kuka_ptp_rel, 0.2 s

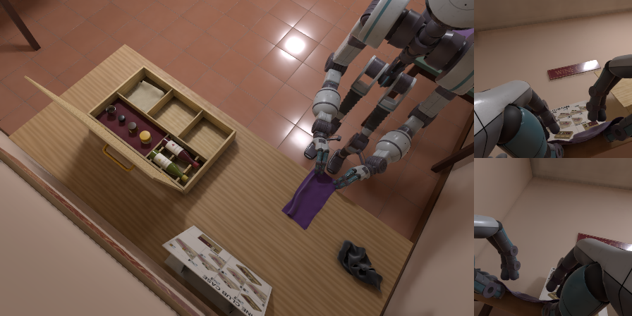R joints 5 9 -16 113 -2 9 17, 598 -37 834, 83 40 -40, 44 -1 90, 20, tips 22 38 153, 30 78 155, 6 78 155. L joints 5 8 -10 113 -42 13 58, 604 64 834, 81 -44 -40, -44 1 -90, 17, tips 22 -40 153, 30 -78 155, 6 -78 155. Torso joints 479. Base. Camera 1336 -141 2197, -37 -17 -91, -58 81 8

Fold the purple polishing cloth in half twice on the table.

R: PTP_REL {A1 -0.27, A2 -0.06, A3 -0.01, A4 -0.50, A5 -0.04, A6 0.61, A7 -0.08}
R: GRIP(11.6)
R: SET_thumb({thumb_x 0.1, thumb_y 0.2, thumb_z 0.1})
R: SET_index({index_x 0.0, index_y -2.9, index_z 0.1})
R: SET_middle({middle_x 0.0, middle_y -3.3, middle_z 0.1})
L: PTP_REL {A1 -0.52, A2 -0.99, A3 0.80, A4 -0.50, A5 -1.90, A6 1.27, A7 1.28}
L: GRIP(10.3)
L: SET_thumb({thumb_x 0.1, thumb_y 1.0, thumb_z 0.1})
L: SET_index({index_x 0.0, index_y 3.2, index_z 0.1})
L: SET_middle({middle_x 0.0, middle_y 2.7, middle_z 0.0})
SET_torso({t1 1.1})
